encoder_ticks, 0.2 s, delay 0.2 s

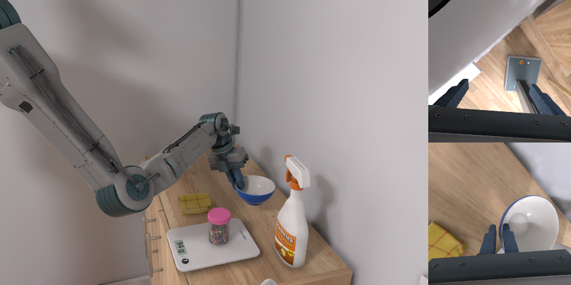R joints 12 32 86 13 -87 -5, 556 -554 86, 17 -33 -93, 0 -94 34, 12. L joints -7 135 142 -64 51 -135, 342 338 439, 0 0 -100, 0 -100 0, 110. Torso joints 882. Camera -370 -948 678, 81 42 -41, 46 -89 1
2182,2417,3023,2197,1061,1993,12,1965,3587,3660,1317,2627,517,110,882

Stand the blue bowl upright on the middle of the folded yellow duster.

2128,2296,3173,2075,961,2025,0,1966,3583,3660,1314,2630,518,110,882
